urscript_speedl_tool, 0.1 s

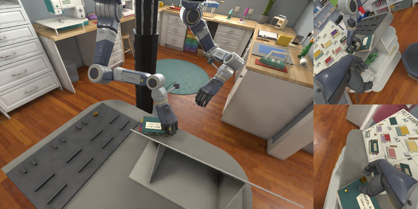R 95 553 419, 0 100 0, 54 0 -84, 39, tips 15 20 125, 24 74 126, 6 73 125, -10 40 65, -21 39 59. L 282 494 571, 0 100 0, 83 0 56, 41, tips 15 -19 124, 21 -75 125, 4 -74 125, -12 -75 121, -28 -76 109. Base. Camera 597, 5 69 73, 100 -7 0

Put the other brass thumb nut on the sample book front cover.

speedl(in_tool([0.007, 0.001, -0.033, 0.00, 0.00, 0.00]), a=5) # right
rq_move(151) # right
set_thumb([0.000, 0.000, 0.000]) # right
set_index([0.000, 0.000, 0.000]) # right
set_middle([0.000, 0.000, 0.000]) # right
set_ring([0.000, 0.000, 0.000]) # right
set_little([0.000, 0.000, 0.000]) # right
speedl(in_tool([0.000, 0.000, 0.000, 0.00, 0.00, 0.00]), a=5) # left
rq_move(148) # left
set_thumb([0.000, 0.000, 0.000]) # left
set_index([0.000, 0.000, 0.000]) # left
set_middle([0.000, 0.000, 0.000]) # left
set_ring([0.000, 0.000, 0.000]) # left
set_little([0.000, 0.000, 0.000]) # left
set_base([0.000, 0.000, 0.00])
